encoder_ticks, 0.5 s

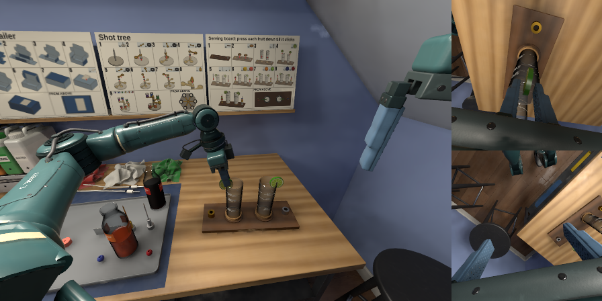R joints 120 29 -71 100 -55 115 -97, 337 -101 406, 0 0 -100, 0 100 0, 110. L joints 88 54 -79 101 95 -85 -14, 489 220 177, 12 -23 -96, 88 48 0, 21. Torso joints 434. Base. Head 26 29. Camera 111 40 509, 79 38 -48, 43 -90 0
3415,2380,1237,3181,1421,3360,945,110,3051,2667,1152,3201,3127,1080,1885,21,434,0,0,2048,2341,2373

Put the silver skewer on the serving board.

3415,2379,1237,3180,1421,3360,946,110,3099,2689,1155,3243,3115,982,1849,25,434,0,0,2048,2341,2373
